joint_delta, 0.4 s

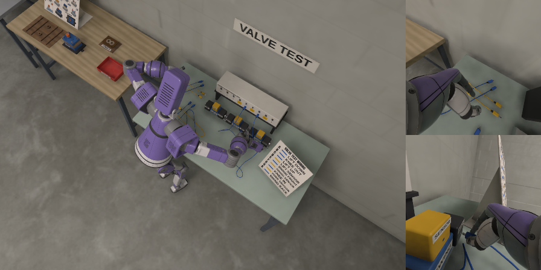R joints 89 57 -110 88 -163 70 -28, 549 -446 67, 48 -12 -87, 21 -95 24, 1, tips 17 35 124, 16 58 125, 7 45 62, -10 43 56. L joints 40 82 -35 130 54 -69 130, 420 298 183, 30 -54 -78, -38 -82 42, 13, tips 15 -27 124, 15 -67 125, 6 -43 74, -10 -40 66. Torso joints 495. Base. Camera -364 -818 2198, 27 31 -91, 78 -62 2

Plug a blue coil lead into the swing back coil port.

R509505487506497493503499t502522491i504478490m500500500r500500500 L500501500501501500500500t500500500i500500500m500499500r500500500 B500500500
